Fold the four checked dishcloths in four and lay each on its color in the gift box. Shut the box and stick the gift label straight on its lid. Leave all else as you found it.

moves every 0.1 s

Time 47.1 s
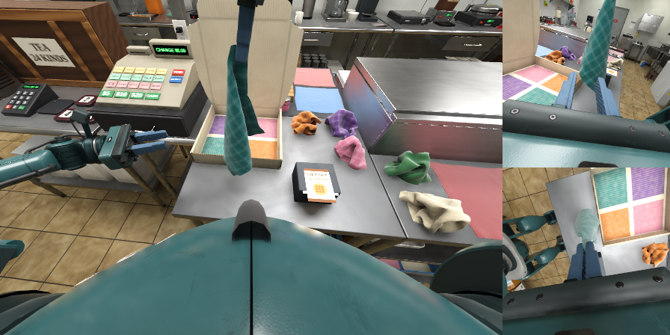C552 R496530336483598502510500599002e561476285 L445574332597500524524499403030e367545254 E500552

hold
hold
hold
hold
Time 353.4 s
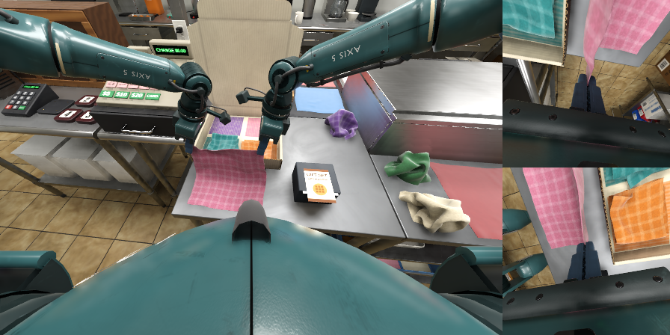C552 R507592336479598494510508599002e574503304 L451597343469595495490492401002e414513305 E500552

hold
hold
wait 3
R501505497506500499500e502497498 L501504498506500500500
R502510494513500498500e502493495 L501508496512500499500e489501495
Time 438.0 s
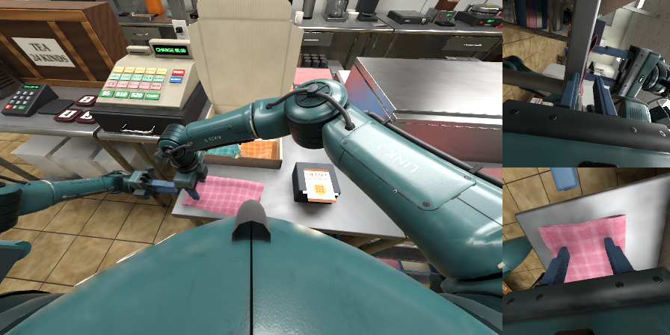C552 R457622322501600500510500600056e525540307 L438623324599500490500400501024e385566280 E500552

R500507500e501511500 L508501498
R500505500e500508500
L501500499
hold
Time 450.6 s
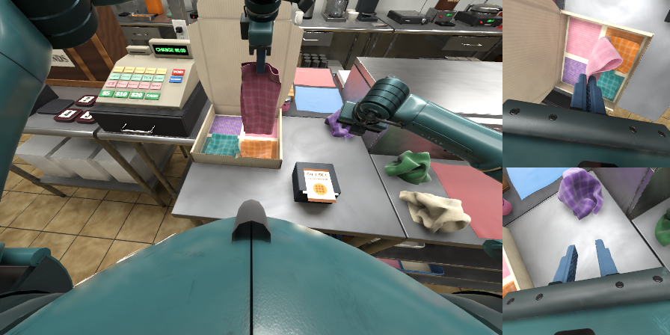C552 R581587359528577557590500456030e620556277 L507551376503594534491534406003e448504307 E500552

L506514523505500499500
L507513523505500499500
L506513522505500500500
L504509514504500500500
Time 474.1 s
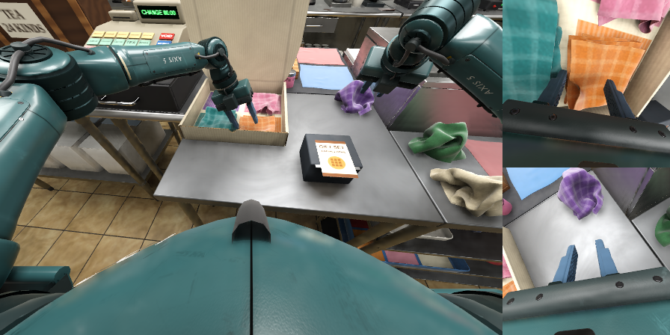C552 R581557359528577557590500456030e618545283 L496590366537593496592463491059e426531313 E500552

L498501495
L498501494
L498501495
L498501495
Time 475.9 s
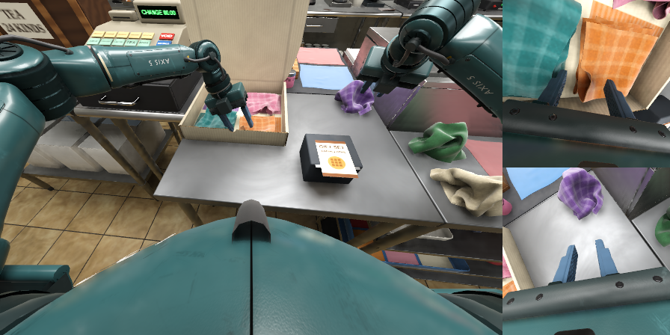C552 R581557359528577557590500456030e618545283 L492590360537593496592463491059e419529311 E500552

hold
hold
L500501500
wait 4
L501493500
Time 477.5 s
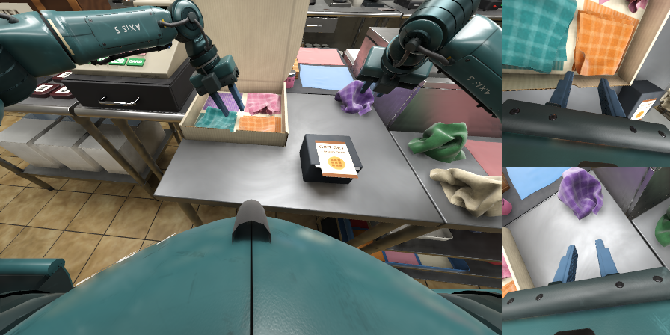C552 R581557359528577557590500456030e618545283 L488571358540592496591460491040e413521307 E500552

L493479496499500498500
L493478496
L494480496500500499500
L497488496
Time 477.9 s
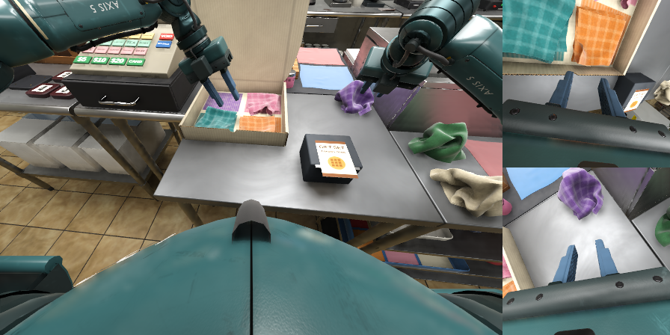C552 R581557359528577557590500456030e618545283 L485563356542591496590458491040e410518305 E500552

hold
hold
hold
L498507501498494504491
L496513503497487508500
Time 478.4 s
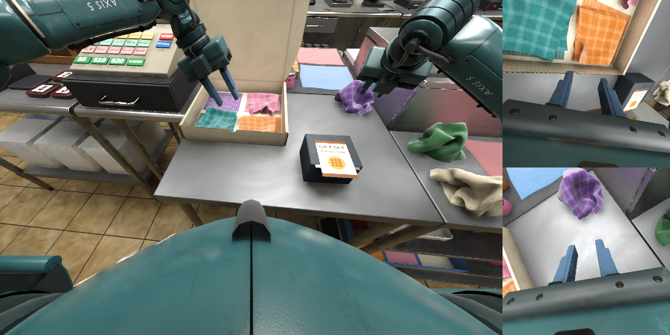C552 R581557359528577557590500456030e618545283 L485564356540592496591460495037e410517305 E500552

L495515503497484510500
L495515502497484511500
L495515502498485511500
L495515503498485510500
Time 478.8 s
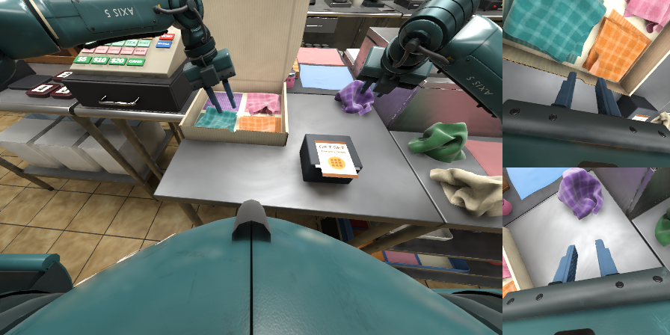C552 R581557359528577557590500456030e618545283 L482570357525597500595475519031e414515306 E500552

L494514503497485510500
L494513503497484511500
L495513503497484511500
L495514502497485510500
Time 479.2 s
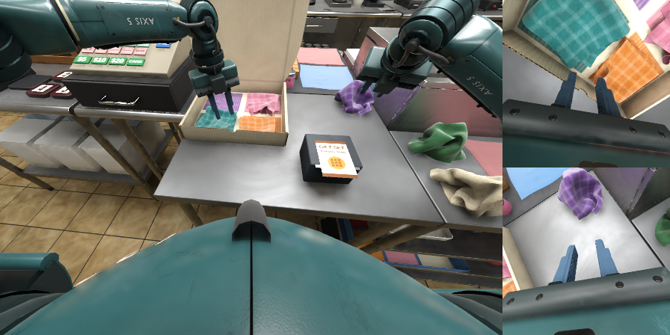C552 R581557359528577557590500456030e618545283 L480576358510600500590491542031e420513308 E500552

L496516501498489507500
L499517500499492505500
L501518499499494505500
L502518499499494505500
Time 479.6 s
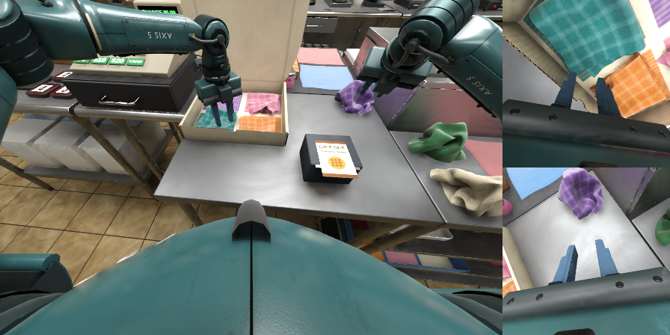C552 R581557359528577557590500456030e618545283 L480583358500600498584500554031e425515310 E500552

L501518499499493504500
L501516500499494504500
L500509500
hold
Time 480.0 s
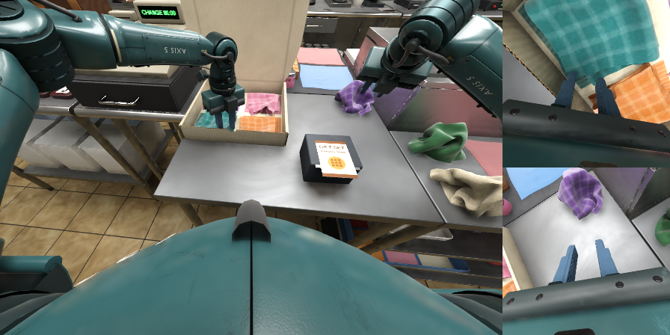C552 R581557359528577557590500456030e618545283 L480590358495600497579506560031e429518311 E500552

hold
L500500500
hold
L500503500e502498500
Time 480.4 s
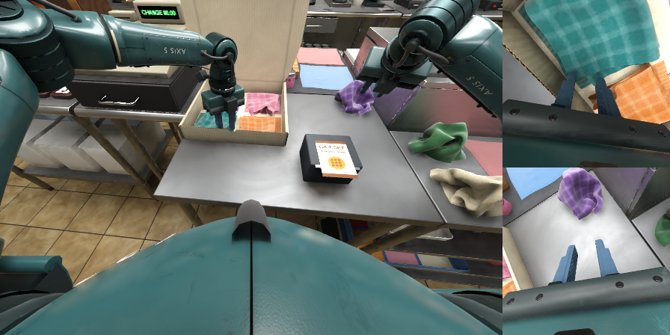C552 R581557359528577557590500456030e618545283 L480590358495600497579506560031e428518311 E500552

L500505500
L500506500500499500500
L499506500
L499506500
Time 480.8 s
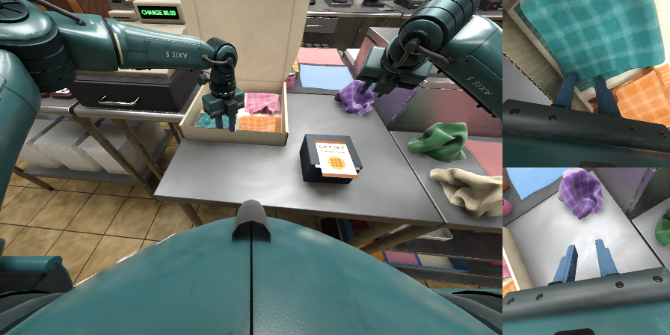C552 R581557359528577557590500456030e618545283 L480592358495600497579506561031e429518311 E500552

L500505500
L500503500
hold
hold
L500502500500500500490
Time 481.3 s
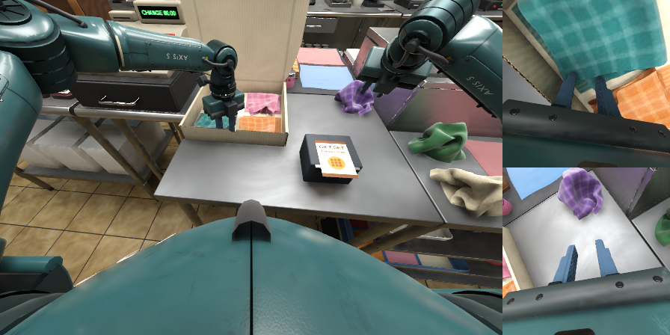C552 R581557359528577557590500456030e618545283 L480593358495600497579506561031e429518311 E500552

hold
hold
L500502500499501500497
hold
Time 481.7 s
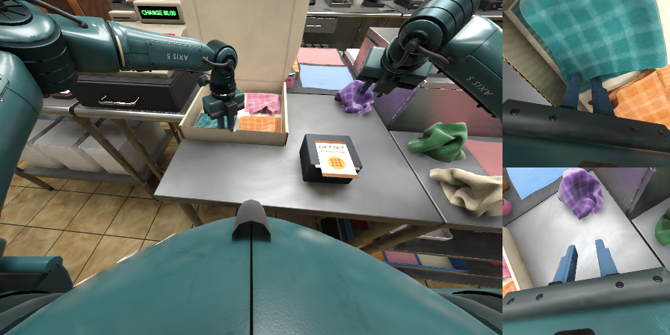C552 R581557359528577557590500456030e618545283 L480593358495600497579506561019e429519312 E500552

hold
hold
L500502500500500500492
hold
hold
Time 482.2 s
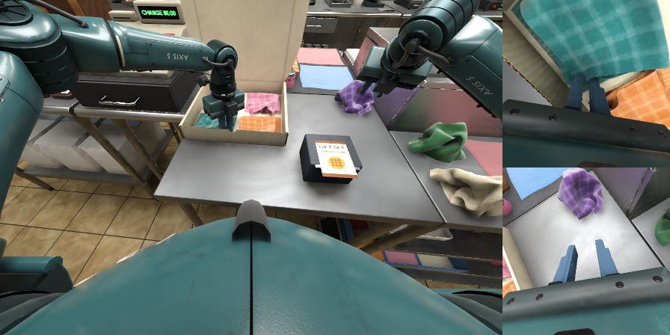C552 R581557359528577557590500456030e618545283 L480593358495600497579506561011e429519312 E500552

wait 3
L501499500
L502495501500500500510
L502492502
L501490501
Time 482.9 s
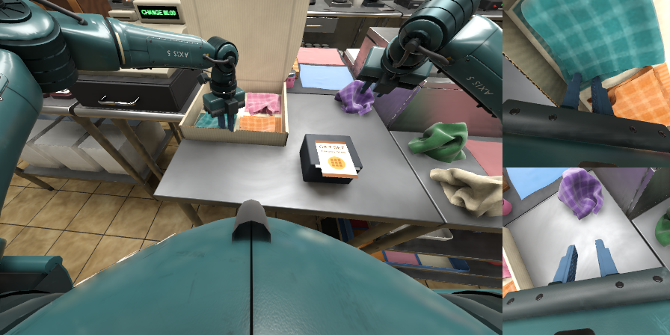C552 R581557359528577557590500456030e618545283 L480591359495600497579506561021e430518311 E500552

L501489500
L501489500500500500529
L498489500
L496489500
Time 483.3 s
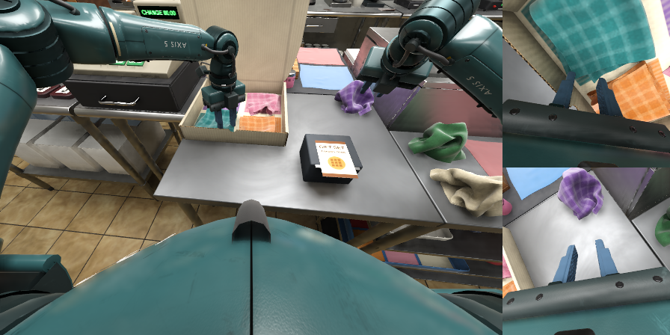C552 R581557359528577557590500456030e618545283 L480587359495600497579506561035e429516311 E500552

L495488500
L495487500
L494487499
L494488499
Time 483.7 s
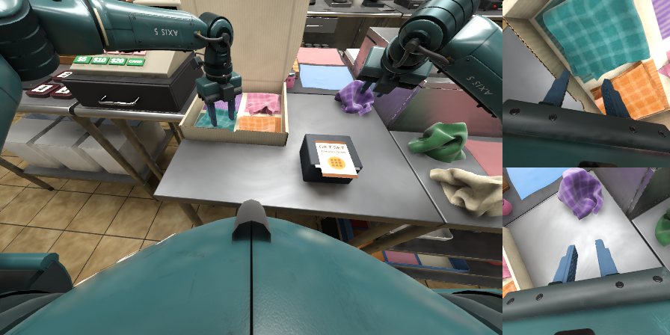C552 R581557359528577557590500456030e618545283 L478581358495600497579506561050e427513309 E500552

L495488500
L495488500
L495487500
L495488499
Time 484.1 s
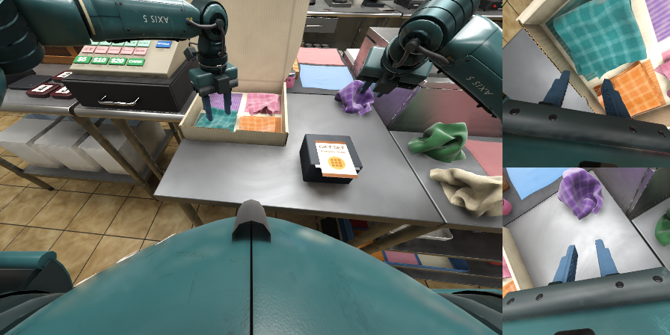C552 R581557359528577557590500456030e618545283 L476576358495600497579506561050e425510308 E500552

L497493500
L499498500
hold
hold
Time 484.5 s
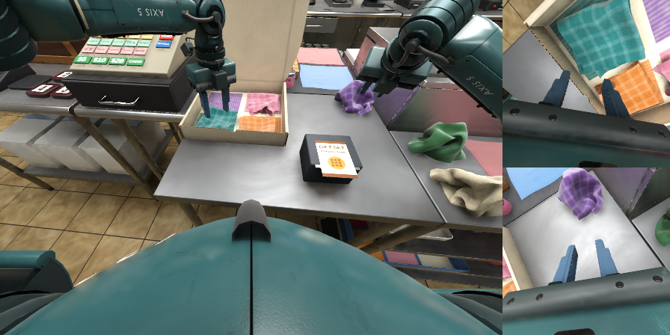C552 R581557359528577557590500456030e618545283 L475574358495600497579506561050e425510308 E500552

L503502506500493499485
L506503513501486499500
L507505515501484500500
L506505514501484500500
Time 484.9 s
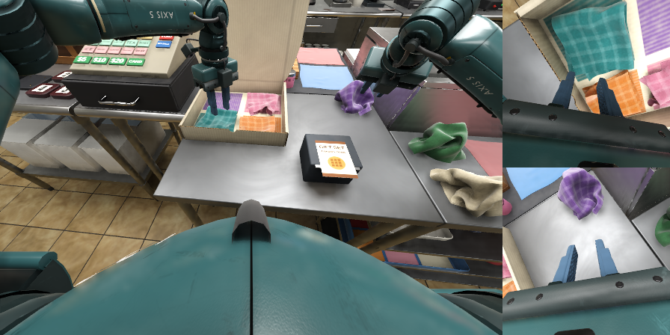C552 R581557359528577557590500456030e618545283 L477575363496600497566505575035e429511309 E500552

L506504514501484499500
L507504515501484499500
L507505516501484500500
L507505516502484500500
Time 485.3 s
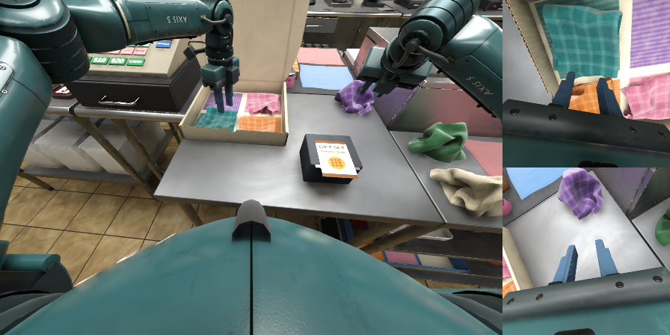C552 R581557359528577557590500456030e618545283 L480577370498600497546504589035e436515311 E500552

L507505515502484499500
L507505514502484499500
L506506514501484499500
L506507514501484499503
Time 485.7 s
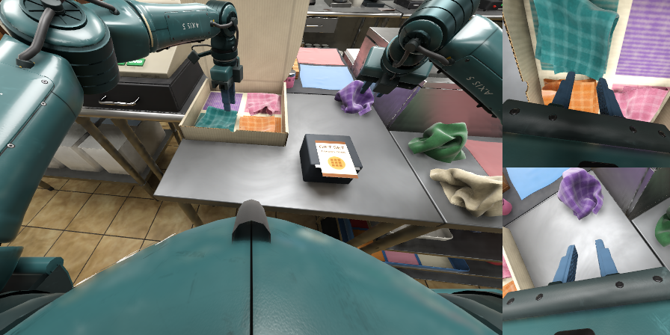C552 R581557359528577557590500456030e618545283 L483579376500600499523501597036e443519313 E500552

L505509511501488500500
L504512507501493500495
L504514505501495500500
L504513505501495500500
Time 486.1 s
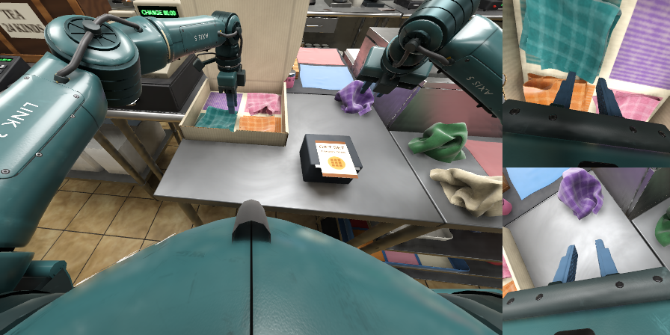C552 R581557359528577557590500456030e618545283 L485584379500600500512500599033e449524313 E500552

L503508503
L501502501500499500500
hold
hold
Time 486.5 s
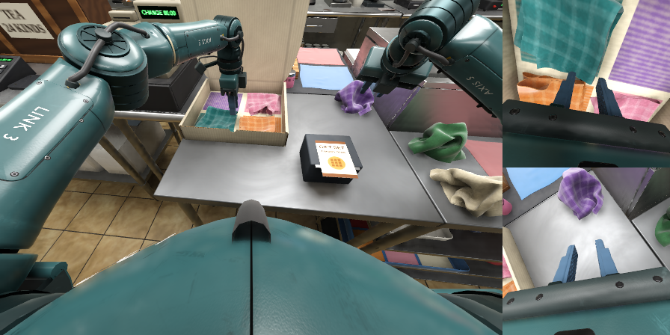C552 R581557359528577557590500456030e618545283 L486586380500600500510500600033e451526314 E500552

L500505500
L500509499
L499511499
L499510500
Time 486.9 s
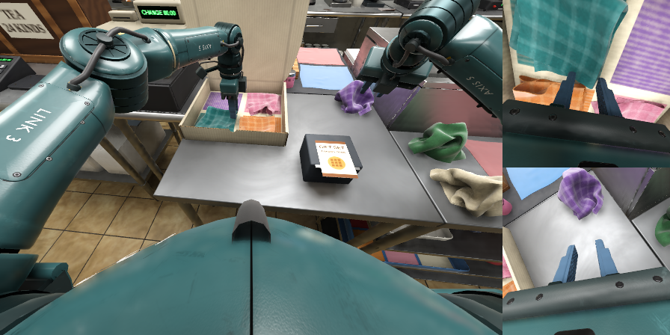C552 R581557359528577557590500456030e618545283 L485590379500600500510500600033e450527314 E500552

L500506500
hold
hold
L500500500500500500466
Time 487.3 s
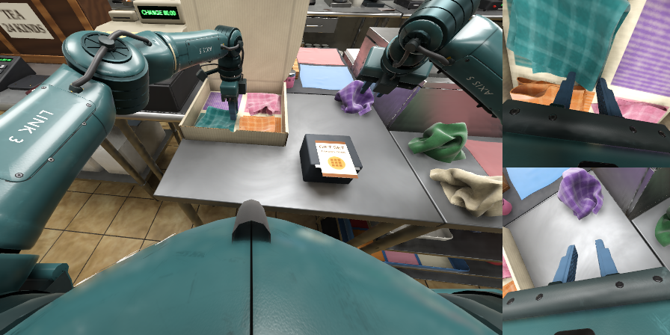C552 R581557359528577557590500456030e618545283 L485591379500600500510500600033e450528314 E500552

hold
hold
hold
hold
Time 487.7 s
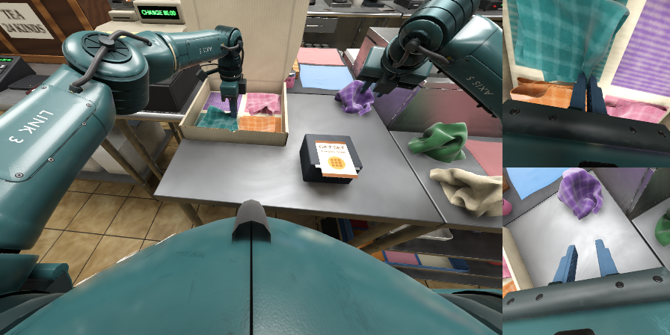C552 R581557359528577557590500456030e618545283 L485591379500600500510500600004e450528314 E500552

hold
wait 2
L498495500
L496490499
L495487499
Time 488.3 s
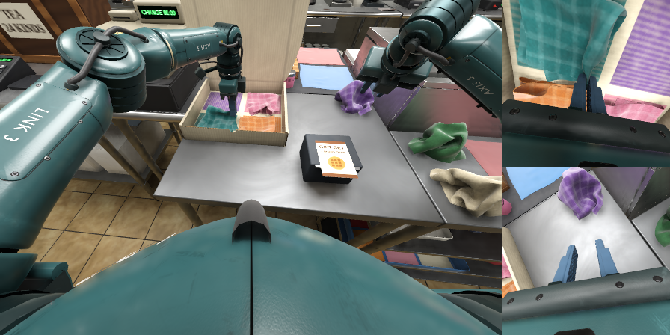C552 R581557359528577557590500456030e618545283 L485588379500600500510500600004e449527314 E500552

L496487499
L496487499
L495487499
L495487499
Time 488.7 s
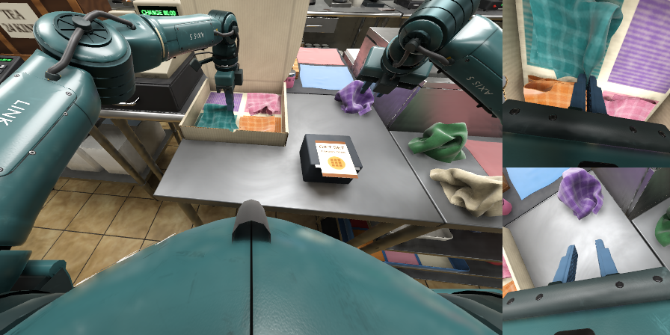C552 R581557359528577557590500456030e618545283 L483583379500600500510500600004e447523313 E500552

L496488499
L498492499
hold
hold
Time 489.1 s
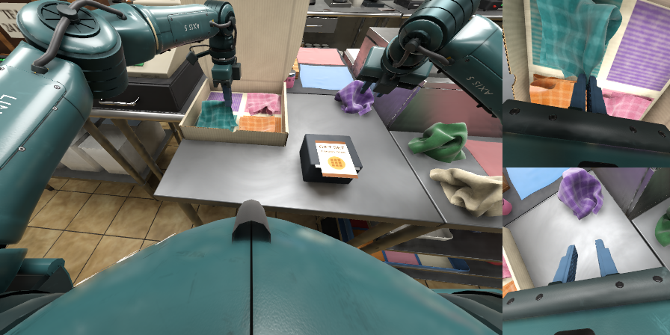C552 R581557359528577557590500456030e618545283 L482579379500600500510500600004e446521313 E500552

hold
L495492499500500499500
L491483498500500497500
L490478498500500496500
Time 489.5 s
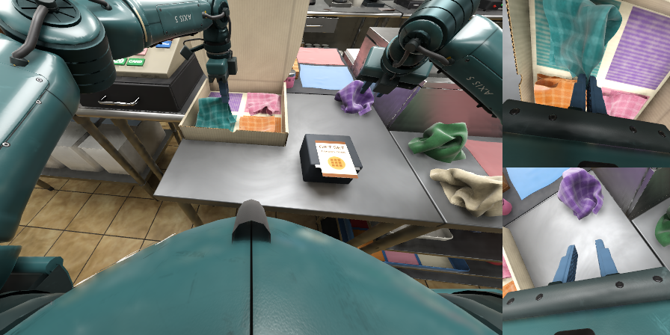C552 R581557359528577557590500456030e618545283 L480576378502600500510500600004e442519313 E500552

L490479497499500496500
L489479497499500496500
L489479497499500496500
L491478498499500496500
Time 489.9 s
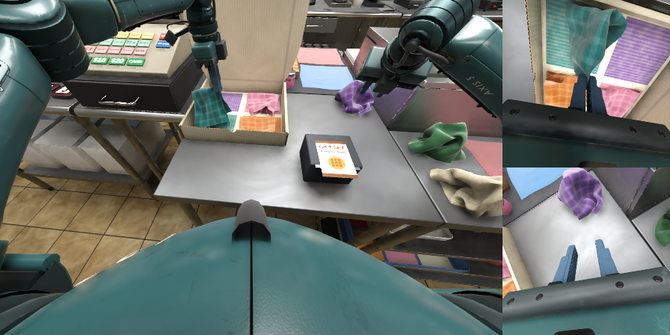C552 R581557359528577557590500456030e618545283 L475565377509600499510500600004e436514311 E500552

L493478498499500496500
L494478497500500496500
L493477496500500497500
L492477496499500497500
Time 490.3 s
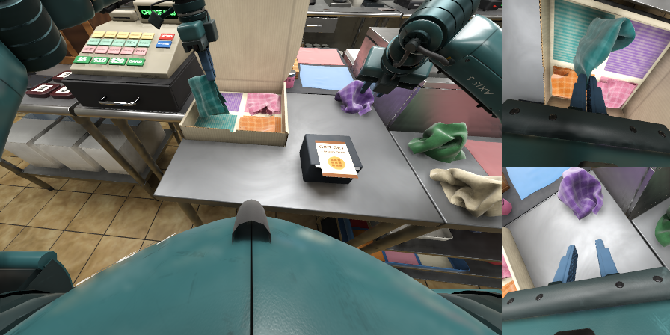C552 R581557359528577557590500456030e618545283 L472557376514599499510500600004e432510309 E500552

L494478496499500496500
L497487497
hold
L500500500
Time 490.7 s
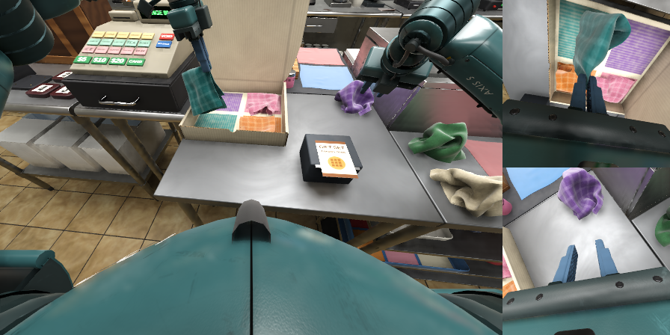C552 R581557359528577557590500456030e618545283 L470551375517598498510500599004e431508308 E500552

hold
hold
hold
hold
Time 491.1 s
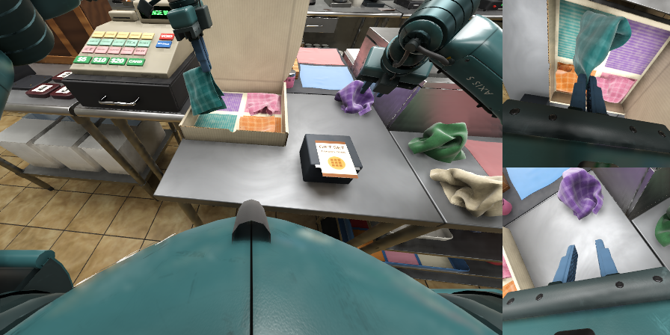C552 R581557359528577557590500456030e618545283 L470551375517599498510500599004e431508308 E500552

hold
hold
hold
hold
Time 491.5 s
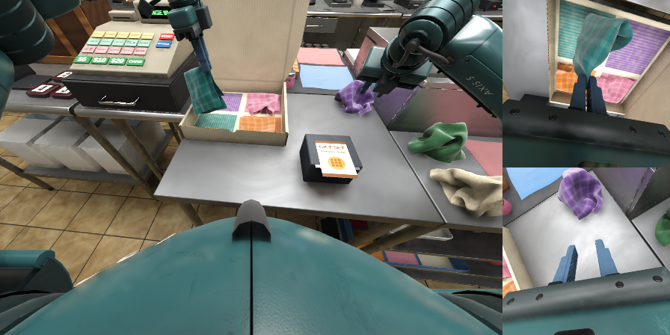C552 R581557359528577557590500456030e618545283 L470551375517599498510500599004e431508308 E500552

hold
hold
hold
hold
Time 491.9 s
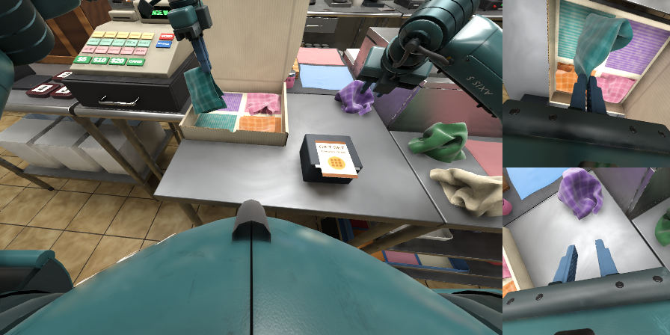C552 R581557359528577557590500456030e618545283 L470551375517599498510500599004e431508308 E500552

hold
hold
hold
hold
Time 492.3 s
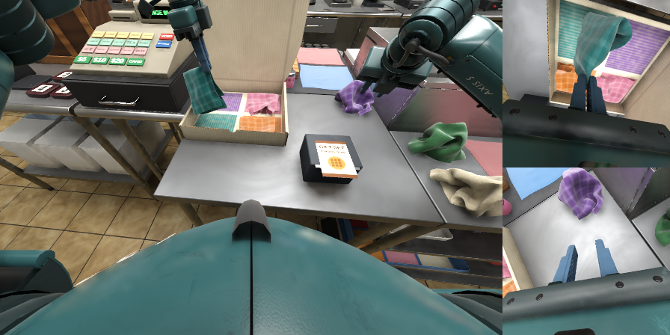C552 R581557359528577557590500456030e618545283 L470551375517599498510500599004e431508308 E500552

hold
hold
hold
hold
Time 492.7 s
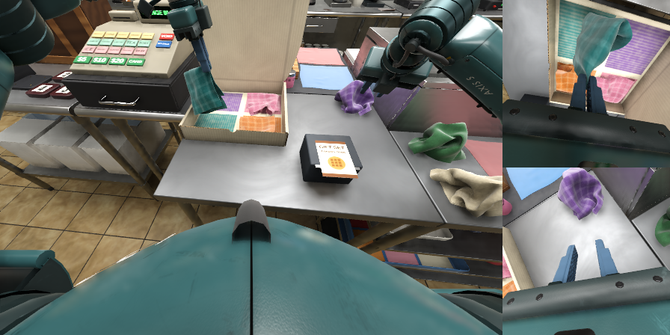C552 R581557359528577557590500456030e618545283 L470551375517599498510500599004e431508308 E500552

R500497500 L500497500e501494498
R500491500e499492501 L500491500e501487498
R500484500e499485501 L500483500e500482499
R500478500e500478500 L500478500e500479500
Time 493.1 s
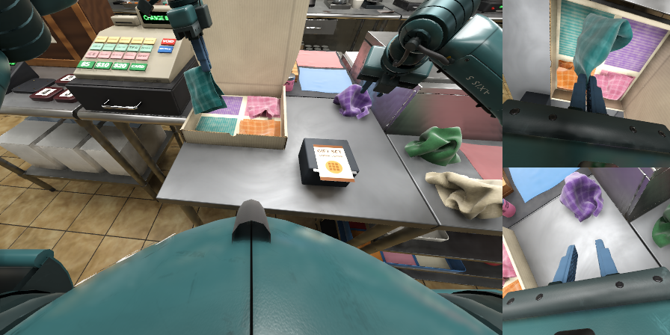C552 R581557359528577557590500456030e618547283 L470550375517599498510500599004e431509308 E500552

R500473500e500475501 L500474500e501476500
R500473500e499475501 L500473500e501476499
R500475500e500477501 L500475500e500477499
R500478500e500477500 L500477500e500477500
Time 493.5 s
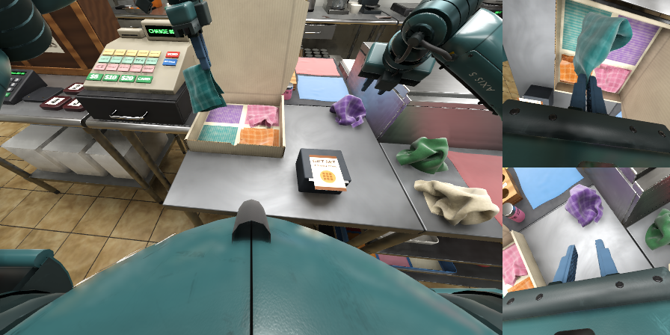C552 R581556359528577557590500456030e618546284 L470549375517599498510500599004e432508308 E500552

R500477500e500477500 L500477500e500477500
R500477500e500477500 L500477500e500477500
R500477500e500478500 L500477500e500477500
R500480500e500478499 L500480500e499478500
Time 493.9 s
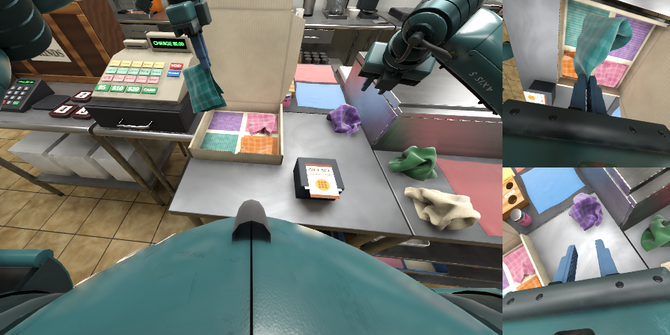C552 R581556359528577557590500456030e618546284 L470549375517599498510500599004e432508308 E500552

R500485500e501480498 L500484500e497479500
R500492500e501488498 L500492500e497488499
hold
hold
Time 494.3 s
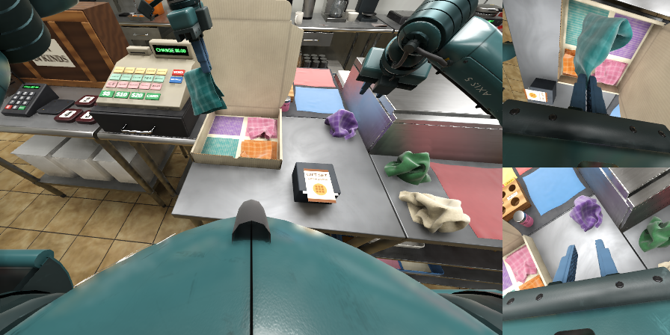C552 R581558359528577557590500456030e618545283 L470551375517599498510500600004e431508308 E500552

hold
L500498500
hold
hold
hold
